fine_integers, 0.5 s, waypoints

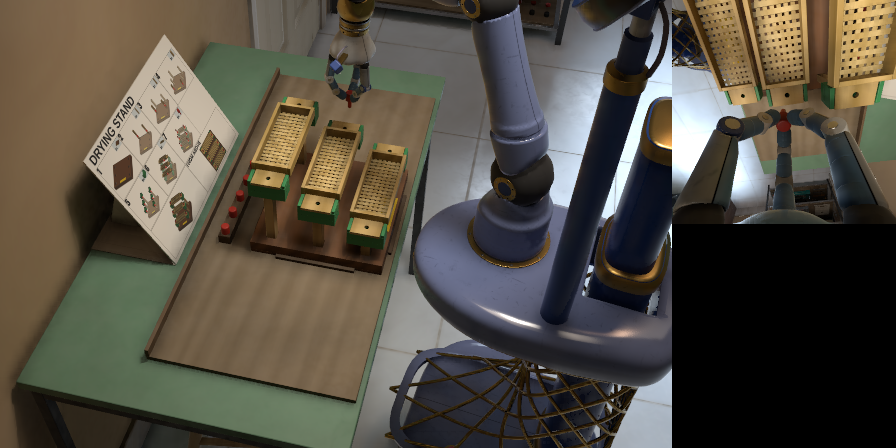R 451 -167 256, 2 8 -100, 86 -52 -3, 12, tips 0 -14 146, 11 6 146, -13 8 147. Base. Camera -33 1188 1420, 24 -63 -74, -93 -36 0
45123,-16697,25585,-26795,-15133,-876,1207,0,-1360,14632,1128,634,14614,-1332,806,14675,0,0,0

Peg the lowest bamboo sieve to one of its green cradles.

36648,-17551,18955,-25888,-16693,-510,57,0,-263,14073,-270,29,13814,167,-294,13676,-1,-1,1
